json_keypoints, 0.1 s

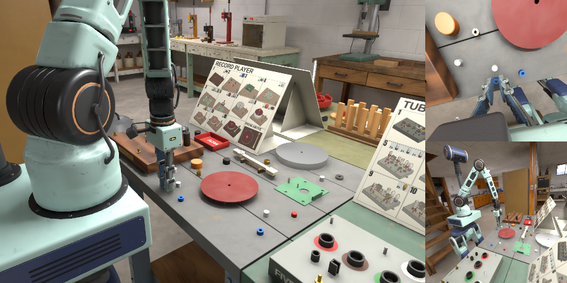R 298 211 23, 0 0 -100, 0 -100 0, 15. Base. Camera -65 -474 487, 56 73 -40, 79 -61 0
{"arm": {"points": [298.4, 211.0, 143.2, 297.9, 228.4, 23.2, 298.0, 193.6, 23.2]}, "base": [0.0, 0.0, 0.000]}

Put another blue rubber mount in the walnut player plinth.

{"arm": {"points": [299.5, 214.0, 159.2, 299.0, 224.2, 39.2, 299.0, 203.9, 39.2]}, "base": [0.0, 0.2, 0.000]}
